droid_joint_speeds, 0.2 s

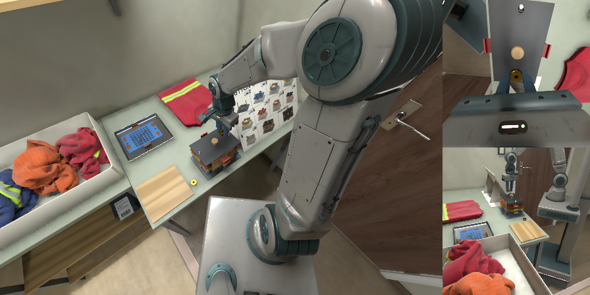R joints -7 14 24 122 -8 45 -107, 408 192 172, 0 0 -100, 59 80 0, 25. Torso joints 505. Base. Head 6 57. Camera -7 157 702, 54 5 -84, 10 -100 0

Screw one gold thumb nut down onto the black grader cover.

[0.21, 0.01, 0.10, -0.01, -0.04, 0.01, -0.79, 0.99, 0.000, 0.000, 0.000, 0.00, 0.00, 0.00]
